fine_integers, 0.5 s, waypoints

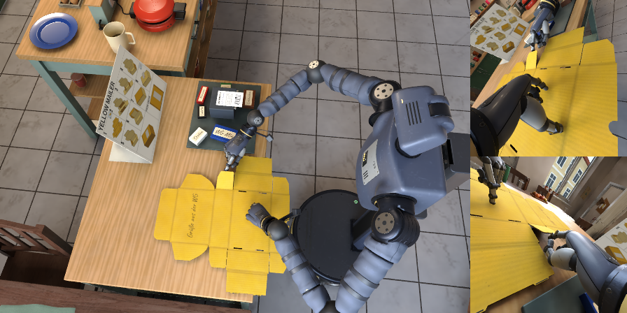R 596 -87 856, 13 38 -92, 60 71 38, 0, tips 33 77 96, 27 109 122, 5 40 64, -10 38 59, -22 37 54. L 463 140 876, 4 -3 -100, -68 73 -5, 59, tips 15 5 124, 15 -94 125, 6 -43 74, -9 -40 66, -21 -39 60. Base. Camera 472 551 2304, 8 -42 -90, -99 -13 -3
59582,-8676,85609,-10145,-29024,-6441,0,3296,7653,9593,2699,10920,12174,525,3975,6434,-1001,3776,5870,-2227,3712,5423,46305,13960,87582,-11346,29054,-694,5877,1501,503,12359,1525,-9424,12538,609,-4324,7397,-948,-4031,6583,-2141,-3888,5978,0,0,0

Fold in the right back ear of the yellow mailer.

59454,-8394,85574,-10019,-29096,-6369,0,3300,7788,9498,3168,11234,12005,520,3981,6467,-1007,3796,5910,-2204,3729,5451,46373,13998,86858,-11680,29871,-353,4146,1661,-588,12502,1522,-9449,12536,609,-4355,7327,-949,-4032,6589,-2103,-3918,5924,-5,0,8
